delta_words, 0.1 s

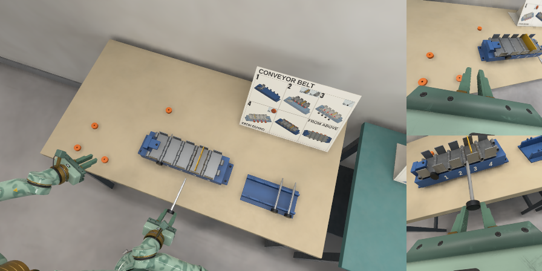R -135 1133 128, 28 65 70, 93 1 -38, 29. L -436 1042 325, 50 64 59, 76 0 -65, 15. Base. Camera 1219, 0 93 38, 100 0 0

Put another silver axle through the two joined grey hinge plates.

R left 40 down 22 away 21 ccw 2 close 10 L right 0 B500500500
